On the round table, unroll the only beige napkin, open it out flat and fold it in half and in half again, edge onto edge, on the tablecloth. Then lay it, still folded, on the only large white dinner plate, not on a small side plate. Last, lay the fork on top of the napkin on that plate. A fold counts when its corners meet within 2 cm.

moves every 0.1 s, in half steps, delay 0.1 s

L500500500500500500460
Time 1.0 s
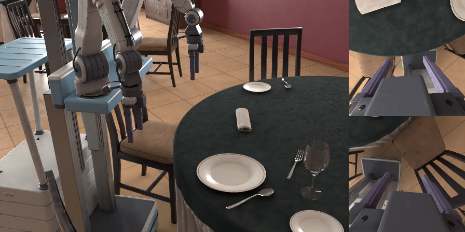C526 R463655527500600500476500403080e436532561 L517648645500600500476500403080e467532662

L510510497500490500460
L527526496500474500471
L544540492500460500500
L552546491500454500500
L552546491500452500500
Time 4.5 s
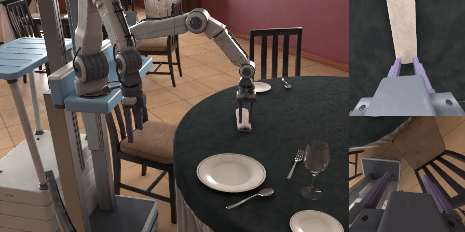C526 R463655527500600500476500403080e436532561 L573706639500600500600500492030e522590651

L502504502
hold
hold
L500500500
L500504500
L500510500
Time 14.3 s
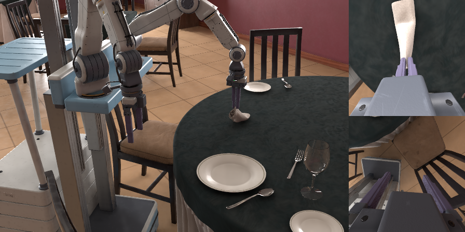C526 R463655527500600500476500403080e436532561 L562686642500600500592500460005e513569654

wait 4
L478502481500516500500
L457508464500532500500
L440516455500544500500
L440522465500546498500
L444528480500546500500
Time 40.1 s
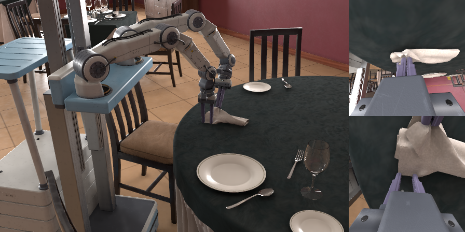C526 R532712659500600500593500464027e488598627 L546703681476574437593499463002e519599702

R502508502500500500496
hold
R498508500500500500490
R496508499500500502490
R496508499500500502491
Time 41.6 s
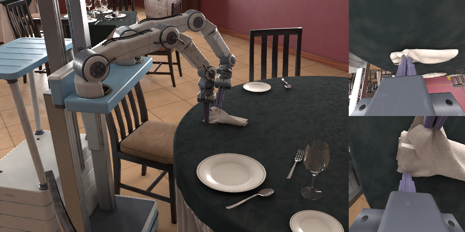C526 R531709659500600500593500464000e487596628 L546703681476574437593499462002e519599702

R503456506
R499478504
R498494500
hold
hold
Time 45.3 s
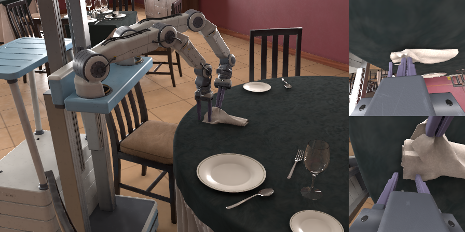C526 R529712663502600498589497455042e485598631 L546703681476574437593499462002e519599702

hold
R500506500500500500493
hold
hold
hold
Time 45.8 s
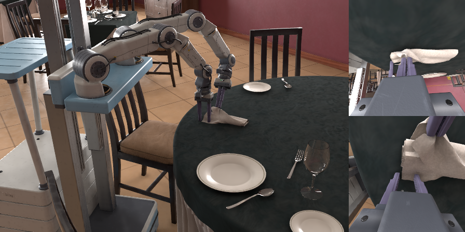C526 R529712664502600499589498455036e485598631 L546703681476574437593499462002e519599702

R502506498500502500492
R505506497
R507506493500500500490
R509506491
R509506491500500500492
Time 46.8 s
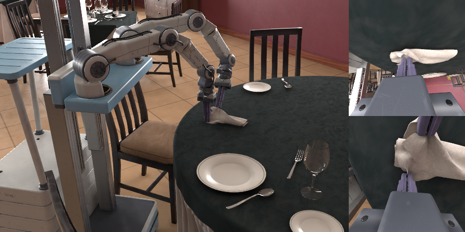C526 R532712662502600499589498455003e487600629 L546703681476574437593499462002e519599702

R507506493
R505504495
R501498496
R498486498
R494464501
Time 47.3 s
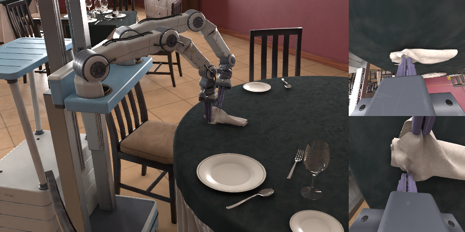C526 R533712661502600499589498455003e487600629 L546703681476574437593499462002e519599702

R493436505
R493434505
R495456503
R496484499
hold
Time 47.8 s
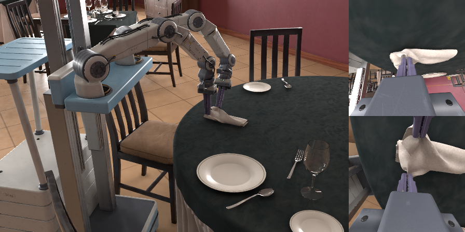C526 R532702662502600499589498455003e485591628 L546703681476574437593499462002e519599702

hold
hold
R501456492500486500500 L501458504507510491500
R500416484502470502500 L501418506517520482500
R501384478502460502500 L501386506521528477500
R500384472501458504500 L499386504523530477500
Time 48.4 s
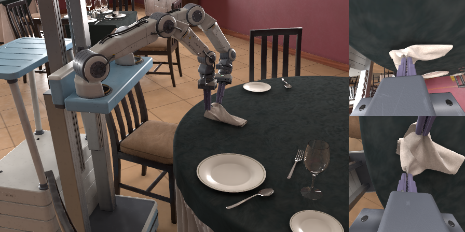C526 R532688659501600500595499470003e484582626 L546690681477581447588493452002e517585699

R504392470500458502500 L500394502519532478500
R507396465500458502500 L500398500517534478500
R511402461500458500500 L502404500517536478500
R516406458500458502500 L504408501517536480500
R516408456500458500500 L502410498517538480500
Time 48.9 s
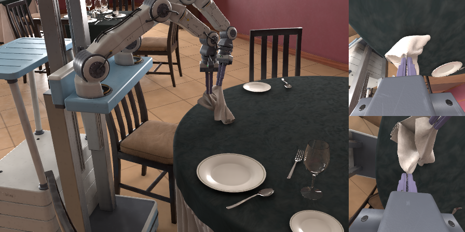C526 R534668652501600500600499498003e480567618 L547670682480590463573488432002e508563690

R519410454500460500500 L502412498515538480500
R517410454500460500500 L504412499515538480500
R515410454498460500500 L504412501515536480500
R512408455498458500500 L506410501515534480500
R508404457499456496500 L506408501511534481500
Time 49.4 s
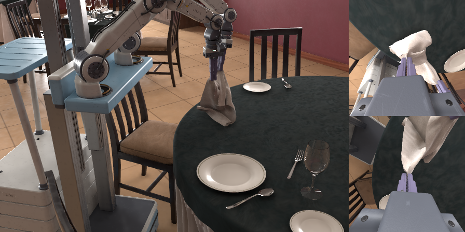C526 R538646641501600500595499532003e477558610 L548649682487597480547488413002e497549682

R506400458499456494500 L510404503509534481500
R502400458497456494500 L511404506506534483500
R502400458497456494500 L513402508507534481500
R500400456497456494500 L515404508506534483500
R500402454497456494500 L517408510506534483500
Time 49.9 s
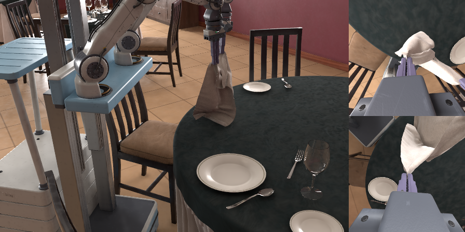C526 R538627633506600500581496558003e470548603 L550630683496599487524488404002e486540678

R500404456497456494500 L521410511506532483500
R504412454497456492500 L522418513509532481500
R504420454497456492500 L522424513509532481500
R507428450495458489500 L524432515511530481500
R509434449494458485500 L528438516510528483500
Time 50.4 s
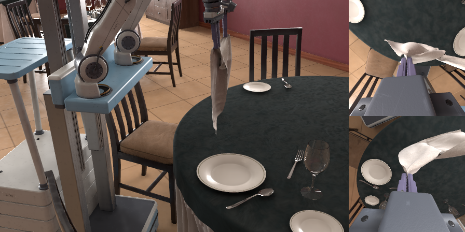C526 R539606622513599501555492583003e463541596 L556611686508599493497493400002e479537677

R513440447492460483500 L532444519512526484500
R515446448491460481500 L536448519512526484500
R520452446490460482500 L537454521512524484500
R519458448490462482500 L537460521512522484500
R513472461494474487500 L528474518510516489500
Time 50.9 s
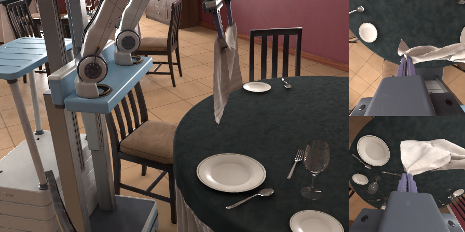C526 R543596610526597500527493596003e457537591 L563601690519598500478504402002e479536677

R507486481
hold
hold
hold
hold
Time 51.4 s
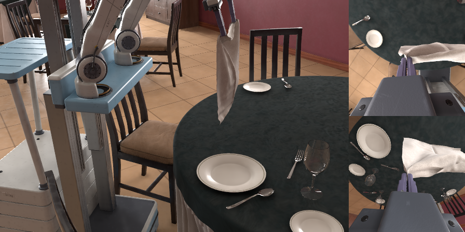C526 R544594609528596501524493597003e455536589 L564600691520598501476506403002e479537677

hold
hold
hold
hold
hold
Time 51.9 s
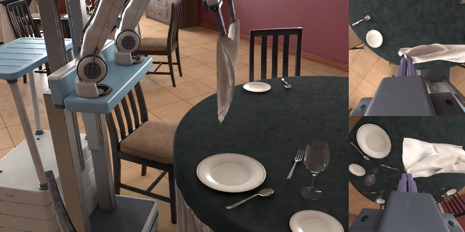C526 R544595609528596500524493597003e455536589 L564600691520598501476505403002e479536677

hold
hold
hold
hold
hold
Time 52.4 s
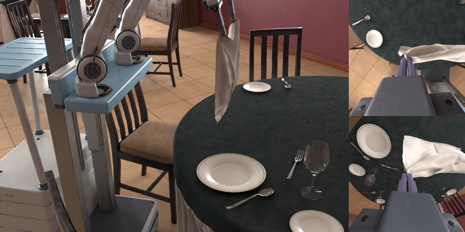C526 R544595609528596500524493597003e455536589 L564600691520598501476505403002e479536677

hold
hold
hold
hold
hold
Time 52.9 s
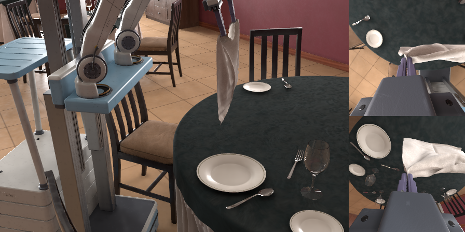C526 R544595609528596500524493597003e455536589 L564600691520598501476505403002e479536677

hold
hold
hold
hold
hold
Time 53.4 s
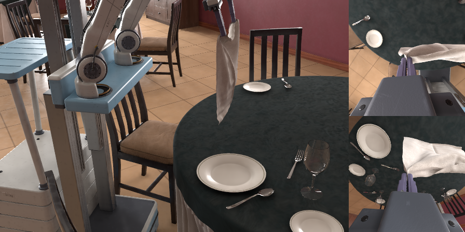C526 R544595609528596500524493597003e455536589 L564600691520598501476505403002e479536677

hold
hold
hold
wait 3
R546500492501498492500 L547506496501500490500
R591502484504498482500 L594512493502500482500
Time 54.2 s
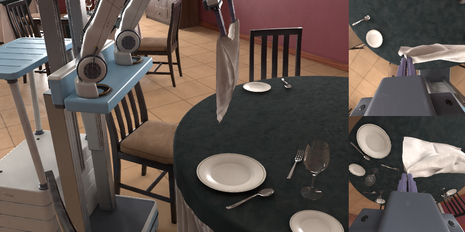C526 R544595609528596501524493597003e456536589 L564600691521598501476506403002e480537677

R628506478506500475500 L631520490503500476500
R635506476506500473500 L637524487503500476500
R633506474506500471500 L635524485504500474500
R635508472506498471500 L638526481504500472500
R635512471506498469500 L637528475504500470500
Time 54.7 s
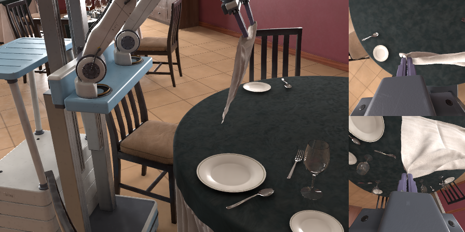C526 R573596604546588505520484597003e471546589 L594605689538592503478512403002e497548677

R636512469505500466500 L635526471503500466500
R636516467503500466500 L636526467501500464500
R634520464501502464500 L636524467499500462500
R632526466499502464500 L634526466500502460500
R628532467499502462500 L630528466500502458500
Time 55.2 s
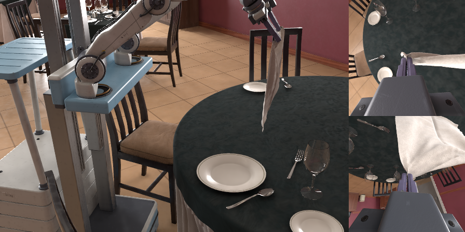C526 R599599598564576507516478596003e487561586 L621611683558582504482518403002e512564674

R611538473498502459500 L613534471500502456500
R584544477497502463500 L586540478500502460500
R533550493492504485500 L536548491499500482500
R487556504486506510500 L490554503499500510500
R447564517482508530500 L450564513500500530500
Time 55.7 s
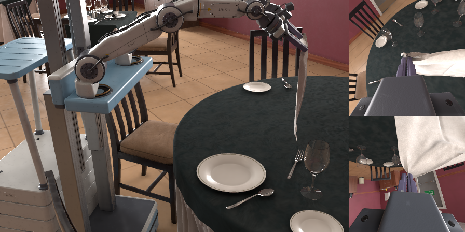C526 R617609593579561503513478597003e494571586 L639620678575566503485521403002e518574673

R423570519481510538500 L428570520501500538500
R410578524483508536500 L416578521500500542500
R404582523488506531500 L412584524498500544500
R402586525490504527500 L410588524498500546500
R398584524492504525500 L410586524498500544500
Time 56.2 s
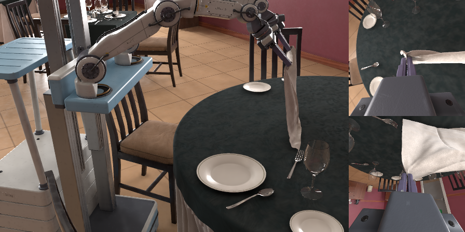C526 R598627598560579490522495597003e488564592 L621638682550587502479514403002e517572675

R397584526493504523500 L408584523498500544500
R397584526493504523500 L408586523498500542500
R399586526493504523500 L408584525498500542500
R399586526493504523500 L408584523498500542500
R400586524493504523500 L408582523498500542500
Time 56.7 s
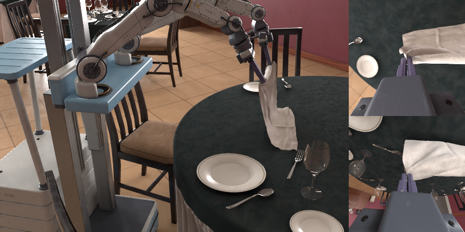C526 R576646603546587484525504597003e483558597 L601656687520598501476506403002e518575679

R401586527493504523500 L408580523498500542500
R406586523491504519500 L412578522501500538500
R412584522490504513500 L418574521503500535500
R414582520491502507500 L421570519506500531500
R418582521490502503500 L423568519508500527500
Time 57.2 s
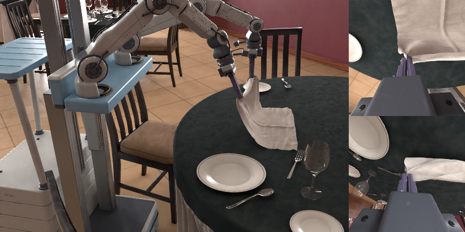C526 R558662608535591478527513595003e481559603 L584671692495600501476500403002e520581681

R420584521490502503500 L423568519508500527500
R420584521490502503500 L425566520508500527500
R421584519490502503500 L425566520506500527500
R421584519490502501500 L425566520506500529500
R421584519490502501500 L423566519508500529500
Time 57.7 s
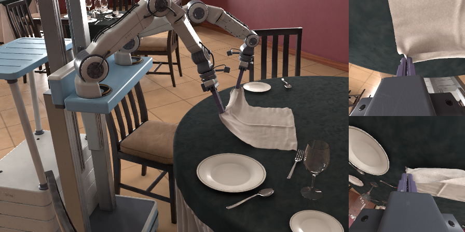C526 R541681612533589470528521594003e481565613 L568686696475597506476500403002e522587682

R420582521490504503500 L423566519510500532500
R423576519490504503500 L425560518510500532500
R425568520488502502500 L429556516508500531500
R433556517 L439546516506500527500
R441544514494502501500 L447540515505500523500
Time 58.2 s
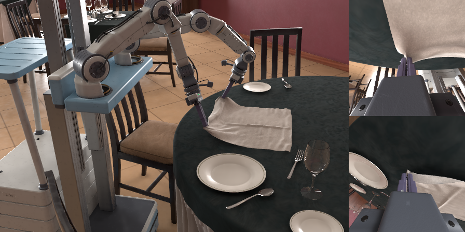C526 R524697617532587462529529591003e480575625 L552700700453588512476500403002e525600683

R450536511496502501500 L454534512505500521500
R450536511494502501500 L456532510505500521500
R450534513 L454530512507502521500
R452530511494502501500 L458528512507502521500
R466518509 L469520508504500517500
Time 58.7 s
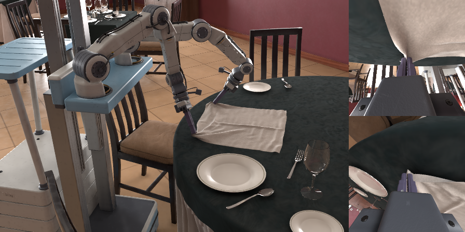C526 R512706620531585458530533590003e477581633 L541707702439578515476500403002e525610684

hold
R496502501
hold
hold
R496502497500500500522 L498500500500500500524
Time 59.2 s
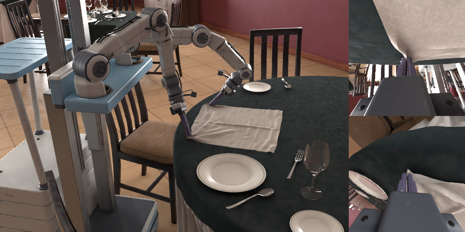C526 R509707620531585457530534589003e476582635 L538709703435574516476499403002e525613684

R491502495
R485502494 L498498500
R480496497 L500492500
R474482500 L508474497
R467464503502500500506 L517454496500502498504
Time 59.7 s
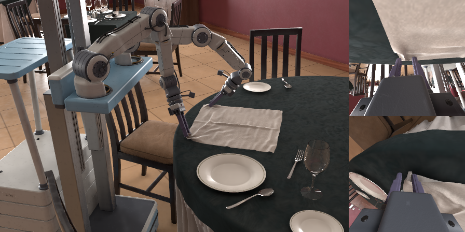C526 R506707619531585457530534589025e475581635 L538708703435574516476499403026e525612684

R476454501508508499500 L525444493498508498500
R488452496516518498500 L527444492494514497500
R507456491523528497500 L529452492489524494500
R520458487527534498500 L529458492485532492500
R529462484529534498500 L529462492481540489500
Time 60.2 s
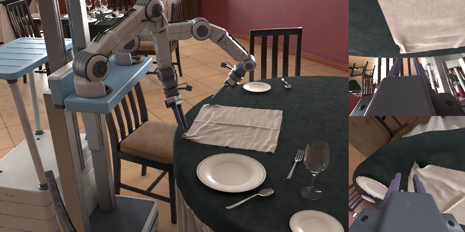C526 R504697619527589463543523587031e473569629 L544697702440578519464495407030e525602681

R537464483529534498500 L529464492481542489500
R541466483529534496500 L529464492481542489500
R543468484529534496500 L531464494481542489500
R542472486527536498500 L531466492481542489500
R540474487522538499500 L531468492481542489500
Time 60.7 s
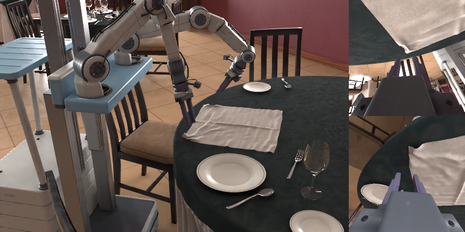C526 R513690615521595477565504576031e477561615 L551689700454585525436487424030e523589678

R542474490518540501500 L531470492481542489500
R540474489514542500500 L531470492481540491500
R540476489512544502500 L533470493481540491500
R540476489512544502500 L533472493481540489500
R542476490512544504500 L533474493481542489500
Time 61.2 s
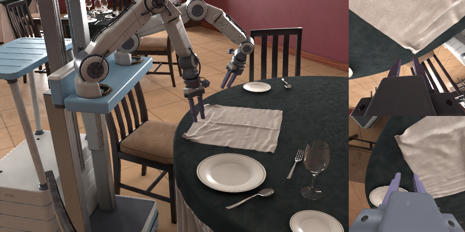C526 R522684613513598483587497549031e479559608 L559682698470592524413484452030e520580677

R544476490512542504500 L533476493481542489500
R544478490512542504500 L533478493481542489500
R546480488512544504500 L535480493481542489500
R546480488512544502500 L533482493481540489500
R548482489512544502500 L535482493481540489500
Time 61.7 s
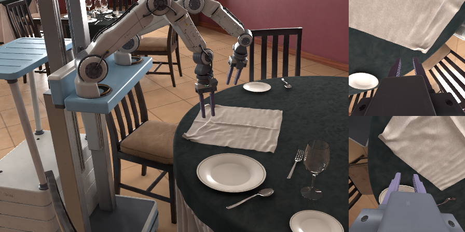C526 R532679610506599489598496518031e483560602 L566678697484597518402487484030e517573678

R548484489512544504500 L535484493481540489500
R548484487510544503500 L537486493481542489500
R550484487510544503500 L537490493481542489500
R550486489510544501500 L537492493481542489500
R552486489512544502500 L537494493481542489500
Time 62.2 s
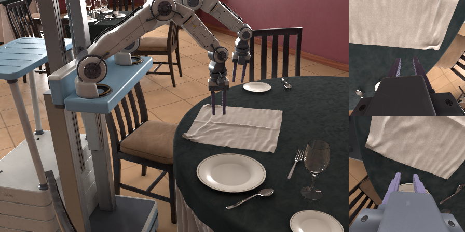C526 R542676608502600495599498488031e487565597 L573675695495600508401494513030e516572681

R550490489512540502500 L535496493481540489500
R536492491508528501500 L525498495487528492500
hold
L504500499
R502500500
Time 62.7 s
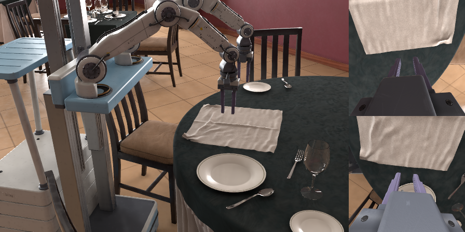C526 R549675607500600500595500469031e490568594 L578675694501600500405500532030e516573683

R502500500500500500500
hold
hold
R496542499 L496542499
R492584501 L492584501
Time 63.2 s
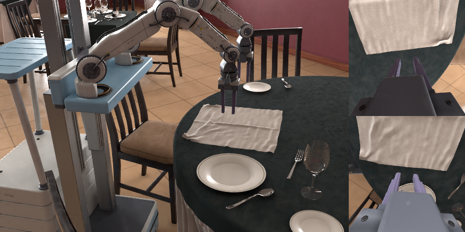C526 R549678607500600500595500469031e491569595 L578678694501600500405501531030e516573683

R488620500500502500500 L490620501500500502500
R490624503500502500500 L490624503
R490624501 L490622503
R492620501500502500500 L490620503
R494594501 L494596501500502500500
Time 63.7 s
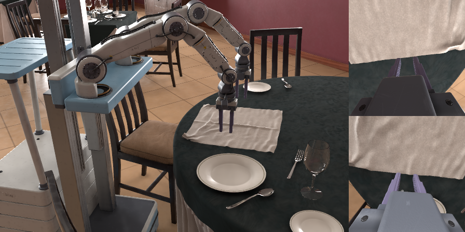C526 R547702607499600500595501468031e498585596 L576702695500600500405500531030e522589685

R498564502 L496566501
R500540500 L500540500
R500528500 L500526500
L500516500
R500508500 L500506500
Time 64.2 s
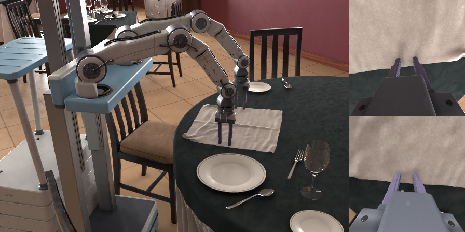C526 R547712607500600500595500468031e500593597 L575712695500600500405500532030e524597685

hold
R498506500500502500496 L500504500500500500496
hold
hold
hold
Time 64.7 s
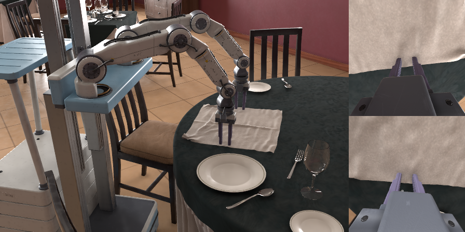C526 R547712607500600500594500467027e500593597 L575712695500600500405500532026e524597685

R496506499500500500492 L500504500500500500492
hold
R496506499500500500491 L500504498500500500492
R496506499500500502491
L502504498
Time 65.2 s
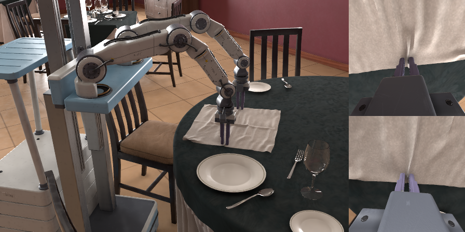C526 R546712607500600500594500467009e500592597 L576712695500600500405500532010e524597685

R496506499500500500497 L502504498500500500496
R496506501
R496506501500500500504 L500504498500500500504
hold
hold
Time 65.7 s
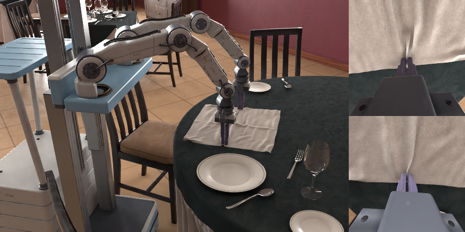C526 R546712607500600500594500467004e500592597 L576712695500600500405500532004e524598685

hold
R496506499500500502495 L500504500500500500495
hold
hold
hold
hold
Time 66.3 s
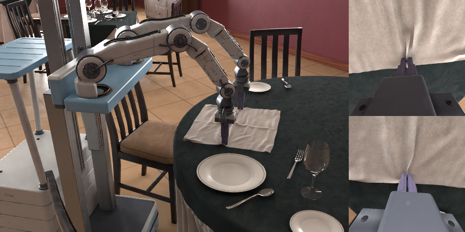C526 R546712607500600500594500467002e500592597 L576712695500600501405500532004e524598685

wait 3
L500504498
R496506499
R496500499 L500496498
R496488499 L498484500
R498466500 L498462500
R500438500 L498436502
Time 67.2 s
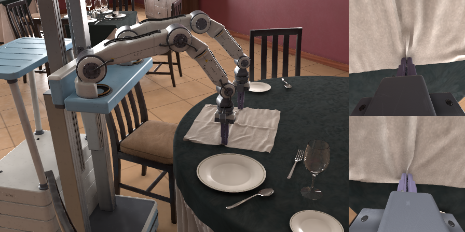C526 R546711607500600500594500467002e499591597 L576711694500600500405500532002e524595685

R502434500 L498436500
R500456500 L500458500
L500484500
hold
L500498500
